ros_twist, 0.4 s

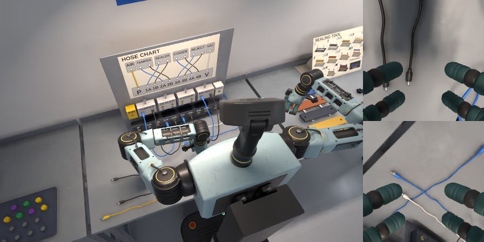R 332 -459 222, 9 12 -99, -77 64 0, 40, tips 19 -28 112, 19 28 113, -19 28 112, -19 -28 113. L 303 28 89, 0 2 -100, 100 6 0, 40, tips 19 28 113, 19 -28 113, -19 -28 113, -19 28 113. Base. Camera -203 256 1115, 58 -17 -80, -32 -95 -4

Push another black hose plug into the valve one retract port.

right_twist: {linear: {x: 0.000, y: 0.000, z: 0.000}, angular: {x: 0.00, y: 0.00, z: 0.00}}
right_gripper: {position: 0.041}
right_thumb: {thumb_x: 0.000, thumb_y: 0.000, thumb_z: 0.000}
right_index: {index_x: 0.000, index_y: 0.000, index_z: 0.000}
right_middle: {middle_x: 0.000, middle_y: 0.000, middle_z: 0.000}
right_ring: {ring_x: 0.000, ring_y: 0.000, ring_z: 0.000}
left_twist: {linear: {x: -0.027, y: -0.038, z: -0.044}, angular: {x: 0.01, y: 0.00, z: -0.27}}
left_gripper: {position: 0.040}
left_thumb: {thumb_x: 0.000, thumb_y: 0.000, thumb_z: 0.000}
left_index: {index_x: 0.000, index_y: 0.000, index_z: 0.000}
left_middle: {middle_x: 0.000, middle_y: 0.000, middle_z: 0.000}
left_ring: {ring_x: 0.000, ring_y: 0.000, ring_z: 0.000}
cmd_vel: {linear: {x: 0.000, y: 0.000}, angular: {z: 0.000}}
